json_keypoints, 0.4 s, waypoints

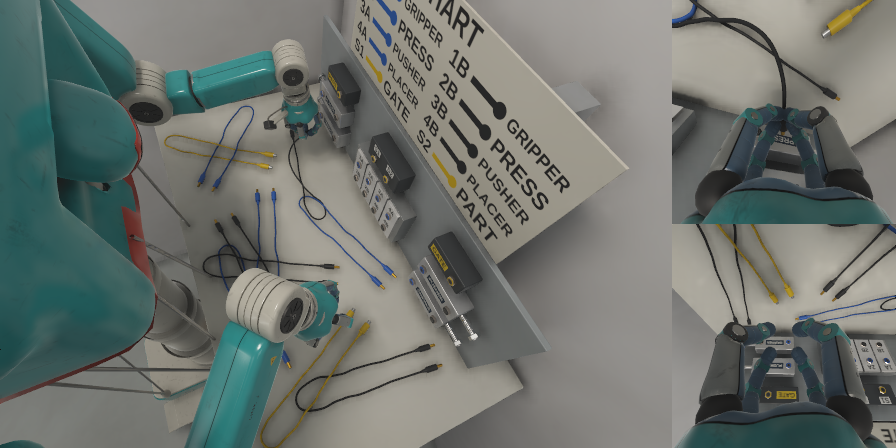R 329 -221 177, 43 -1 -90, 63 72 30, 30, tips 0 -22 123, 22 0 123, 0 21 123, -22 0 123. L 466 246 95, 16 3 -99, -90 41 -14, 7, tips 0 7 121, 7 0 122, 0 -14 124, -12 0 124. Base. Camera 237 -331 764, 26 40 -88, 91 -40 9
{"right": {"points": [276.9, -220.0, 285.8, 312.9, -238.8, 170.2, 344.3, -203.2, 184.8], "thumb": [0.0, -21.6, 123.0], "index": [21.5, 0.0, 123.0], "middle": [0.0, 21.4, 123.0], "ring": [-21.6, 0.0, 123.0]}, "left": {"points": [446.9, 241.7, 213.6, 454.1, 251.5, 93.4, 478.9, 240.2, 97.1], "thumb": [0.0, 6.9, 121.4], "index": [7.5, 0.0, 122.3], "middle": [0.0, -13.9, 124.0], "ring": [-12.3, 0.0, 124.3]}, "base": [0.0, 0.0, 0.000]}

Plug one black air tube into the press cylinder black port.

{"right": {"points": [276.7, -220.0, 285.9, 312.4, -239.0, 170.1, 344.2, -202.9, 185.0], "thumb": [0.0, -21.2, 122.1], "index": [22.1, 0.0, 123.4], "middle": [0.0, 22.1, 123.4], "ring": [-22.2, 0.0, 123.4]}, "left": {"points": [449.0, 224.9, 203.4, 459.1, 232.3, 83.7, 473.9, 219.1, 85.7], "thumb": [0.0, -5.2, 113.4], "index": [-13.8, 0.0, 106.9], "middle": [0.0, 11.4, 107.5], "ring": [14.2, 0.0, 106.7]}}
